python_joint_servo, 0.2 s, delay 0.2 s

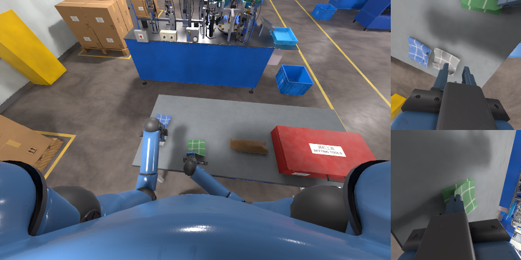R joints -49 -5 90 -35 -59 -32, 437 29 840, 67 2 -74, 74 3 67, 2. L joints -3 3 113 -1 -101 -86, 496 202 963, 26 1 -97, -97 -2 -26, 35. Torso joints 771. Base. Head 0 58. Camera 99 0 1682, 53 0 -85, 0 -100 0
right.servo_j([-0.858, -0.090, 1.574, -0.614, -1.028, -0.551])
right.gripper.move(0.002)
left.servo_j([-0.046, 0.056, 1.965, -0.025, -1.761, -1.507])
left.gripper.move(0.035)
torso.move(0.771)
base.move(0.000, 0.000, 0.000)
head.move(-0.001, 1.013)

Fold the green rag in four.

right.servo_j([-0.856, -0.090, 1.574, -0.612, -1.026, -0.552])
right.gripper.move(0.014)
